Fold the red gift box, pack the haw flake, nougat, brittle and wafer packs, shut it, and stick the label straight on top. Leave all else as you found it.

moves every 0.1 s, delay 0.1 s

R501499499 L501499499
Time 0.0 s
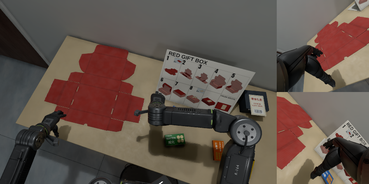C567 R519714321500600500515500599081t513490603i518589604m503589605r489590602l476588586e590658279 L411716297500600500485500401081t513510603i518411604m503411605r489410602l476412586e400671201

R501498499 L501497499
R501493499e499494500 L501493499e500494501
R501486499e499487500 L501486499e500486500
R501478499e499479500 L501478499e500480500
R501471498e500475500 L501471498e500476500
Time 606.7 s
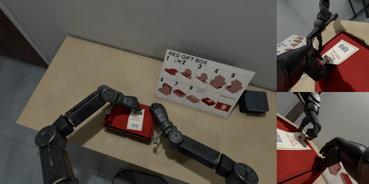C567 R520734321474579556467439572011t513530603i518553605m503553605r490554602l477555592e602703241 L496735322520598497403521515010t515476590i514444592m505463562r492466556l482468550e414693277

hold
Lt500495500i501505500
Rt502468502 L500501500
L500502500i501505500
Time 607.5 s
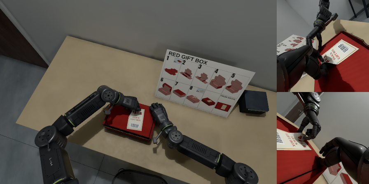C567 R520734321474579556467439572011t513529603i518553605m503553605r490554602l477555592e602703241 L496735322520598497403521515001t515471591i515452592m505463562r492466556l482468550e414693277

Rt502467502 Lt500496500i501505500
Lt500496500
Lt500496499
Rt503468502 Lt500496499
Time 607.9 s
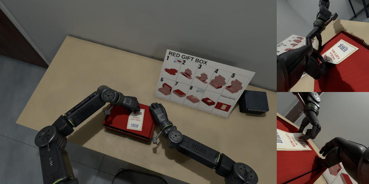C567 R519733321474579556467439572012t512528603i518553605m503553605r490554602l477555592e602703241 L496736322521598497403521515000t515468591i516456592m505463562r492466556l482468550e414694276

Lt500495499
Lt500498499i500503498r500500499
Lt501494496i501508495m500500498r500500498l501499498
Rt504468502 Lt501490493i502512492m500500497r500500497
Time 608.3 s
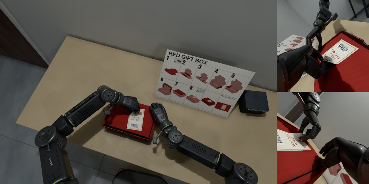C567 R519733321474579556467439572012t512529603i518553605m503553605r490554602l477555592e602703241 L496736321520598497403521515000t515467591i516456592m505463562r492466555l482468550e414694277

Lt502488492i503513491
Lm500500497r500500498l500500498
Rt503468502 L499500501r500500498l500500498
Lm500500497r500500498
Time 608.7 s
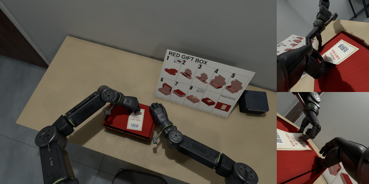C567 R520733321474579556467439572012t513529603i518553605m503553605r490554602l477555592e602703241 L497736321520598497403521515000t514466590i516457592m505463558r492466553l482467547e414694277

Lr500500498l500500498
Lm500500497r500500498
hold
L499500501501500499500m500500498r500500498l500499498
L500499500503500499500
Rt502469502 L500498500506500499500
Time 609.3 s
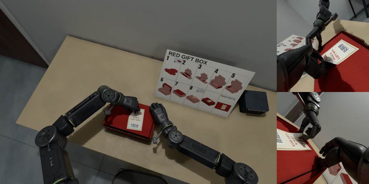C567 R520733321474579556467439572011t513529603i518553605m503553605r490554602l477555592e602703241 L497736321521598497403521515000t514466590i516457592m505463554r492466549l482466544e414694276

L500497499507500499500m500499499r500499499l500499499
L499496499507500499500
L499495499507500499500
L500495499507500498500
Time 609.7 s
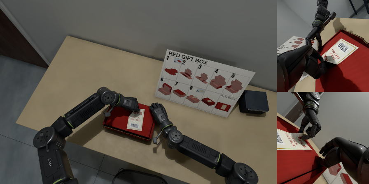C567 R520734321474579556467439572011t513529603i518553605m503553605r490554602l477555592e602703241 L497735321522597505404521517000t515466590i516457592m505462553r492466548l482465543e412693275

L500495499508500498500r500499499
L499495498508500498500
L499495498507500499500
L500500500499500500500
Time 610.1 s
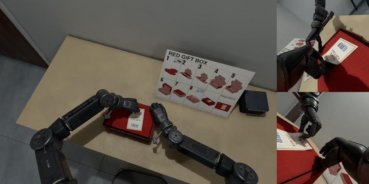C567 R520734321474579556467439572011t513529603i518553605m503553605r490554602l477555592e602703241 L497734321524596514404521518000t515466591i516458592m505462553r492465547l482465543e409693273

hold
Rt502469502
hold
hold
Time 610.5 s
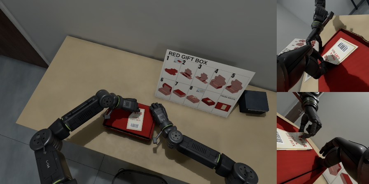C567 R520734321474579556467439572011t513529602i518553605m503553605r490554602l477555592e602703241 L497734321524596512404521518000t515467591i516458592m505462553r492465547l482465543e410693273

L500501500
R500500500500500500500
R500501500t502470503
R499501499500501500500
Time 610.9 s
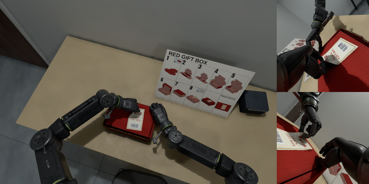C567 R520733321474579556467439572013t513527603i518553605m503553605r490554602l477555592e602703241 L497734321524596512404521518000t515467591i516458592m505462553r492465547l482465543e410694273

R499498495500502500500
R499493490500504500500t501475501
R498493484500507500500
R497495479500510500500t500481500
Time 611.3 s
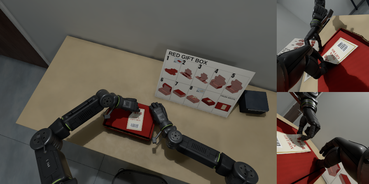C567 R519731320476579557469439573023t514517605i518553605m503553605r490554602l477555592e603703241 L497734321524596512404521518000t515467590i516458592m505462553r492465547l482465543e410694273

R496498476501511500500t500488500
R496499474501512500500t500494501
R496500474501512500500t500499501
R495501474501513500500t500503501
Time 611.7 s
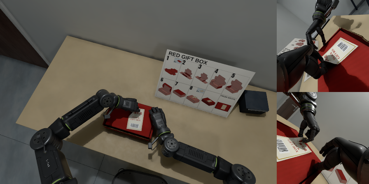C567 R518730312483579560479438576031t513510606i518553605m503553605r490554602l477555592e600708238 L497734321524596512404521518000t515467590i516458592m505462553r492465547l482465543e410693273

R493502475501513500500t500506500
R492503475501513500500t500508499e477526487
R490503476501512500500t500510499e473530481
R490504476501512500500t500510498e470532477
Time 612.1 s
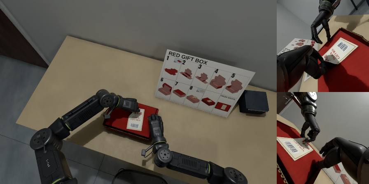C567 R516730304492578562490437577024t513516606i518553605m503553605r490554602l477555592e593716234 L497734321524596512404521518000t515467590i516458592m505462553r492465547l482465543e410693273

R491504479502511500500e471528478
R492504481501510500500e474523481
R493503485501508500500e478518484
R495502489500506500500t499501500e483514487
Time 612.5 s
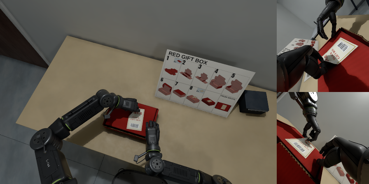C567 R513732297500577564500436577016t513525605i518553605m503553605r490554602l477555592e584725227 L497734321524596512404521518000t515467590i516458592m505462553r492465547l482465543e410693273

R497502493e489508491
hold
R500500498
hold
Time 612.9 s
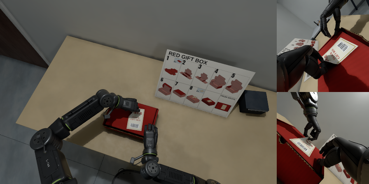C567 R512732295503577564503436577015t512525605i518553605m503553605r490554602l477555592e582727224 L497734321524596512404521518000t515467590i516458592m505462553r492465547l482465543e410693273

hold
R501502499
R501505499
R500509499
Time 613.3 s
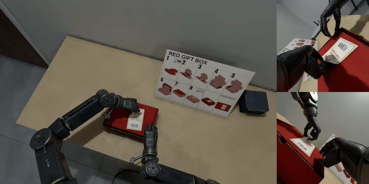C567 R512733295503577564503436577015t512525605i518553605m503553605r490554602l477555592e582727224 L497734321524596512404521518000t515467590i516458592m505462553r492465547l482465543e410693273

R500511499 Lt500488492i503512491r499499500
R500512500
R501509501t501495501
R501505501t501491503
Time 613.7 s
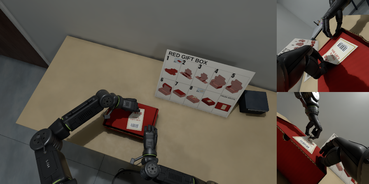C567 R512735295502577564503436577006t512535602i518553605m503553605r490554602l477555592e582727223 L497734321524596512404521518000t515466590i516458592m505462553r491464547l482465543e410693273

R501504502t501487504
R501505501t501485504
R501506501t501483504
Rt501481504
